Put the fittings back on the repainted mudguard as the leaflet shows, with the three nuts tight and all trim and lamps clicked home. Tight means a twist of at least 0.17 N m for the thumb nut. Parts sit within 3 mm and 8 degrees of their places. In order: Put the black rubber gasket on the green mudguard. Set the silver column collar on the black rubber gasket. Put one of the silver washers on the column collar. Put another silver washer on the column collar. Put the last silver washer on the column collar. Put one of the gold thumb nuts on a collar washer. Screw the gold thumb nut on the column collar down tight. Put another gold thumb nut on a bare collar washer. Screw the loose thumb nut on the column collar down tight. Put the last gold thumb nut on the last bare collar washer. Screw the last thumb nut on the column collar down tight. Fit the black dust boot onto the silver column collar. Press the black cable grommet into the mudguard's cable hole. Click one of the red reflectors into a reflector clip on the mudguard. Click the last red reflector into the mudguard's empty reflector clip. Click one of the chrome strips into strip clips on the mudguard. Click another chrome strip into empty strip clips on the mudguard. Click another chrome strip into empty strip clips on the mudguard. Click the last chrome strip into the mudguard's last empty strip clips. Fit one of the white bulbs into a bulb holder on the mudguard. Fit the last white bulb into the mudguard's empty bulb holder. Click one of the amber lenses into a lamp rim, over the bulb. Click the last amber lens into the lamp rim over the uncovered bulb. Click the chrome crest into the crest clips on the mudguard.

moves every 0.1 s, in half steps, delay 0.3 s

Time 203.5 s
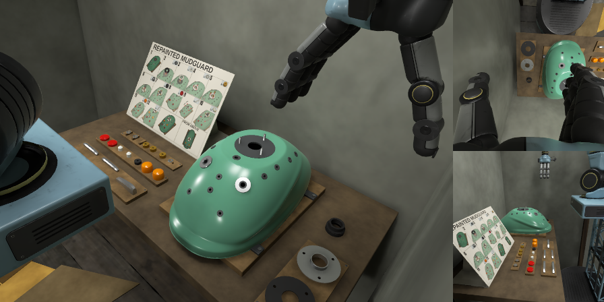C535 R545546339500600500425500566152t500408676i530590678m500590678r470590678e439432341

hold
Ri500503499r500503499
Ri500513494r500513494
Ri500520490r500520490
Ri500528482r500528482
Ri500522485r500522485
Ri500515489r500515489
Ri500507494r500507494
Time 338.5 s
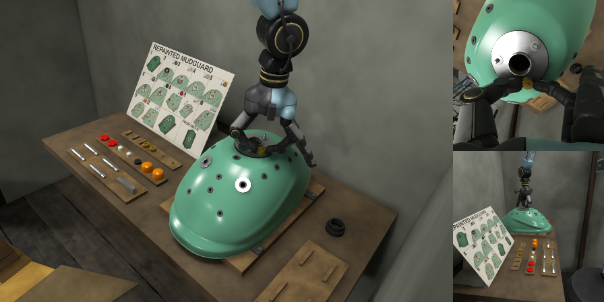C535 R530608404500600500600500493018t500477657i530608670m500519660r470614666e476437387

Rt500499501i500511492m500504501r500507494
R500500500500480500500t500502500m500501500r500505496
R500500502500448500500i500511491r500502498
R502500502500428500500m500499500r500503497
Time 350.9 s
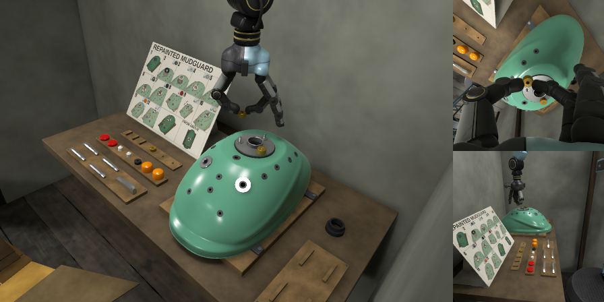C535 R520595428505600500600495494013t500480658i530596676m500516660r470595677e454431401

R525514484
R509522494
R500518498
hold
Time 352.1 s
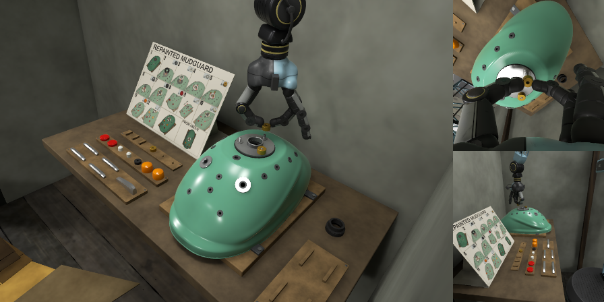C535 R533599420505600500600495499013t500480658i530596676m500516660r470595677e466436395

R498506502
hold
R502500502
R502500498
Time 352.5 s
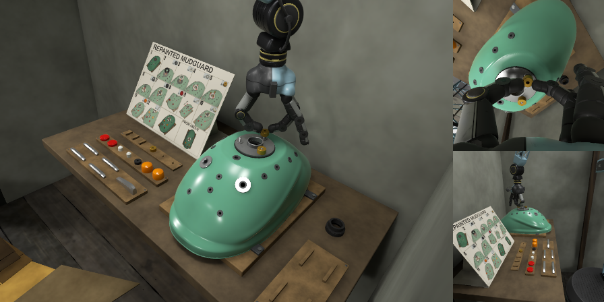C535 R533603420505600499600495499013t500480658i530596676m500516660r470595677e468439396

R499500496
R497500497
R496500501
R497502503i500499500m500490495
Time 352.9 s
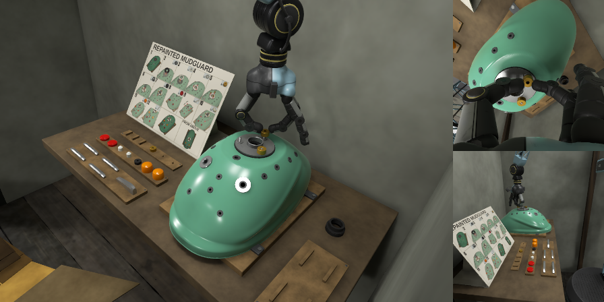C535 R533603420505600500600495499013t500480658i530596676m500516660r470595677e468439396

R498506502
R500508500
R500508500
hold
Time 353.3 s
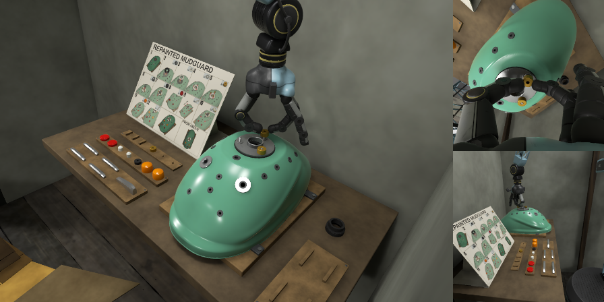C535 R533604420506600500600494499013t500480658i530595676m500516660r470595677e468439396

hold
R500502500500542500500t500506497m500488493
R500502498500584500500t500508496m500485491
R500502500500598500500
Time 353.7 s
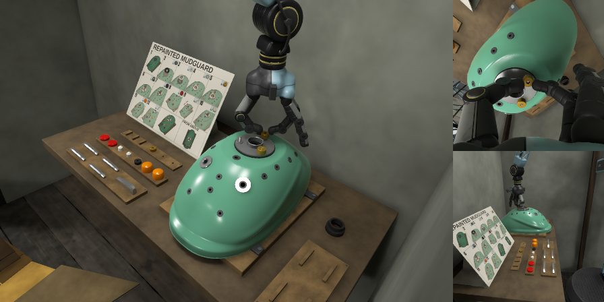C535 R533605420505600500600495499013t500480658i530595676m500516660r470595677e468440396

R500502500500598500500
R500502498500596500500
R500502500500594498500
R500502498498594498500e459538544
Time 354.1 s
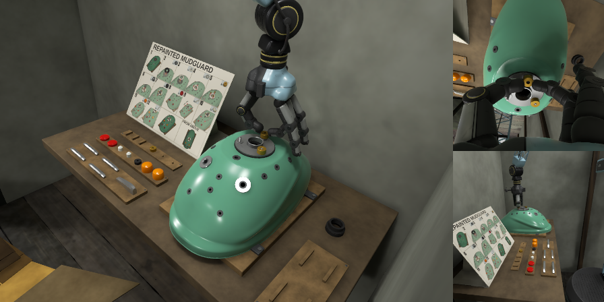C535 R533605420504600497582495443013t500480658i530595676m500516660r470595677e463443403

R498502498498594500500e457546547
R498502500500592500500
R498502500500590498500
R498502500500590498500
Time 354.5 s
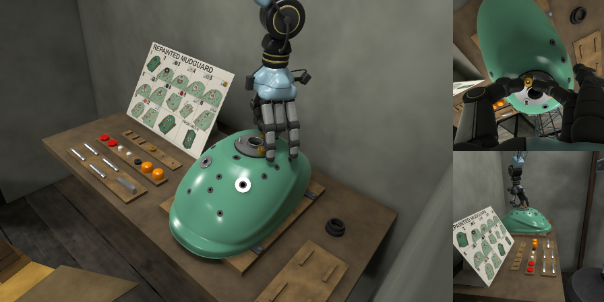C535 R533605420501600495524495403012t500480658i530595676m500516660r470595677e455450412

R498502500498572500500e482528520
R498502500498536500500
Rt500507497m500486491
hold
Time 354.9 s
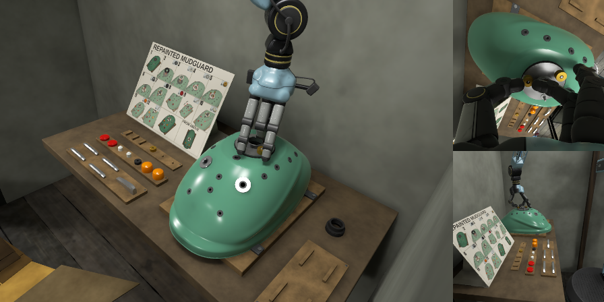C535 R533605420498600496457495410012t500480658i530595676m500516660r470595677e449457418

R498502500500498500500
R498502500502498500500t500504498m500492495
R498502498507498496500t500501500m500499500
R498502498509500496500t500499500m500501500
R498504498505502497500
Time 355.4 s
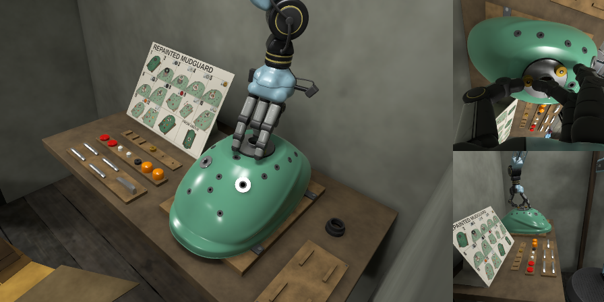C535 R533605420498600495449495414013t500480658i530595676m500516660r470595677e448459420

R500504500500502500500t500498500m500502500
R500502500500498500500t500498500m500502500
R500502498500478500500t500497500m500503500e515484484
R502500498500444500500t500497500m500503500e534468468
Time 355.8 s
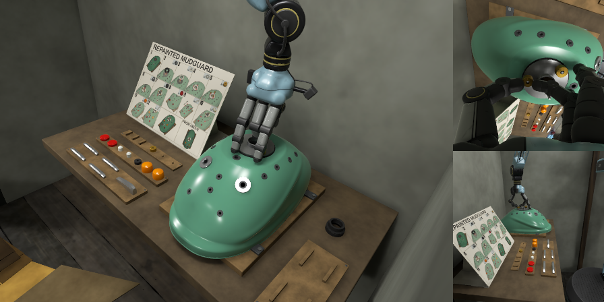C535 R533605420500600500448500415014t500480658i530595676m500517660r470595677e449456418

R504498499500418500500m500502500
R502498500500408500500
R500498502500408500500t500501500i500513493r500513493
R502500500500408500500i500517491r500520488
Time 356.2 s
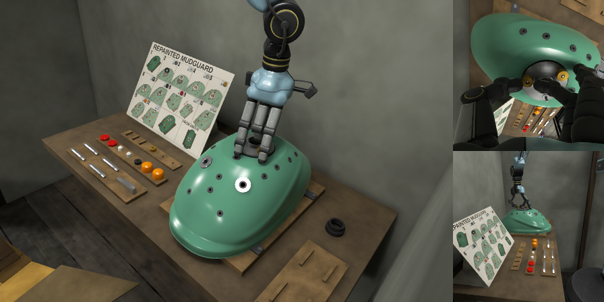C535 R533605420500600500466500406019t500477658i530595676m500519660r470595677e452453414

R502500500500406500500i500520488r500522486
R500500500500406500500i500516489r500516489
R500498502500404500500i500513490r500511491
R500498502500402502500r500506495
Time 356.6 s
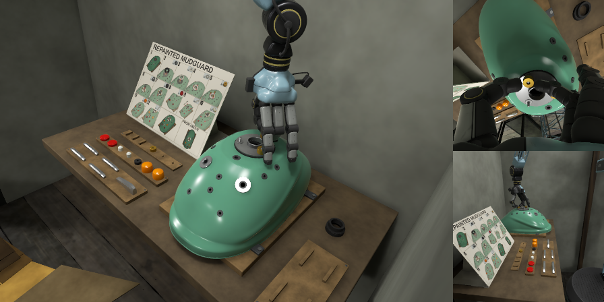C535 R533605420500600500535500407020t500477658i530604671m500520660r470605671e460447408

R502500500500400502500i500505496r500504497
R500500500500398500500r500503498
R500498502500398500500i500501499
R500498500500398502500
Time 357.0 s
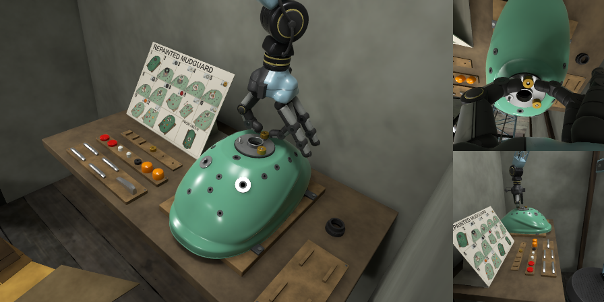C535 R533605421500600500590500455020t500477658i530622659m500520660r470622659e467443400

R500500500500398502500
R500502500500398500500i500503497
R498500500500398500500
R498500500500398502500
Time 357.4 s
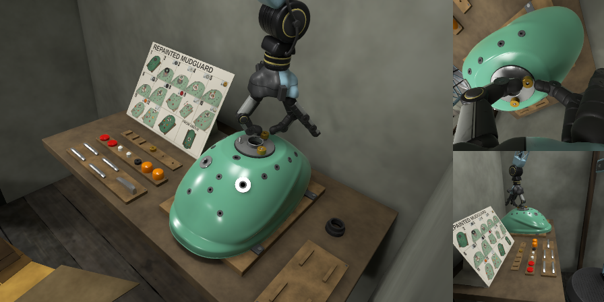C535 R533605421500600500595500532020t500477658i530623659m500520660r470624657e475441391

R498500500500400502500
R498500500500400500500
R498500500500398500500
R500500500500398500500
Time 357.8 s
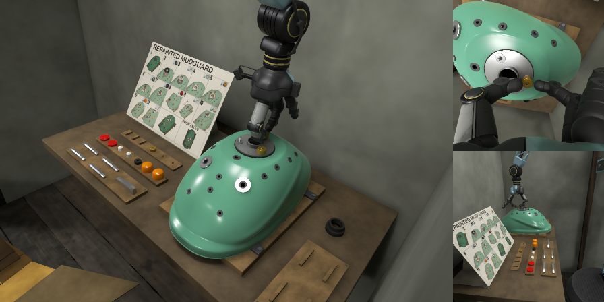C535 R533605421500600500543500590020t500477658i530622659m500520660r470624657e482440382

R500500498500398502500e529506458
R498500498500398502500
R498500500502398500500
R500500498502398500500
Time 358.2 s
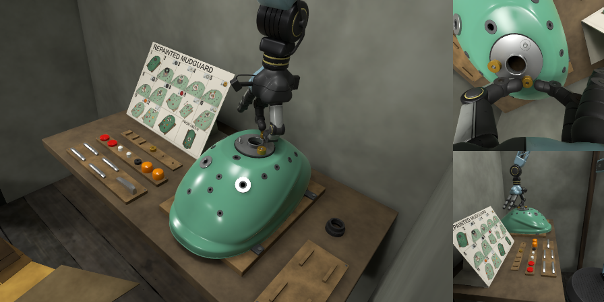C535 R533605421500600499467501594020t500477658i530622659m500520660r470624657e489440373

R500500498500400500500
R500500498500400500500
R500500500500402500500
R500500498500404502500
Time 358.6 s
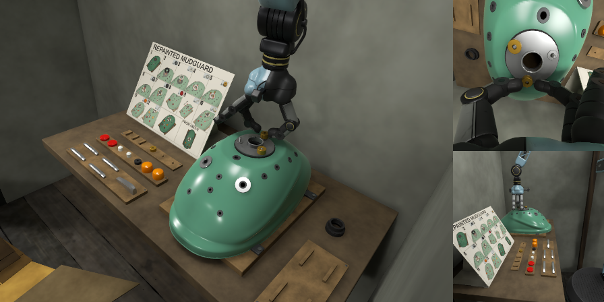C535 R532605421500600500409500542020t500477658i530622659m500520660r470624657e496442364

R502502498500406502500
R502500500500424500500t500503500i500502498m500497500
R500500500500462500500t500505500m500495500
R498500500500494500500m500495500
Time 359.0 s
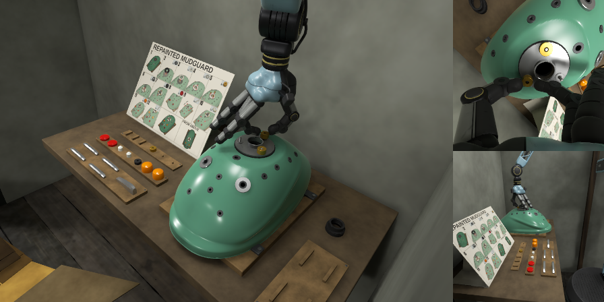C535 R532605420500600500405500468020t500477658i530622659m500520660r470624657e502446354

R498500500502508500500t500501499m500498499
R498502498502524500500t500502498i500501499m500496497r500498501
R498502500500556500500r500497502
R498502500498584500500t500504498i500500499m500495498r500496504
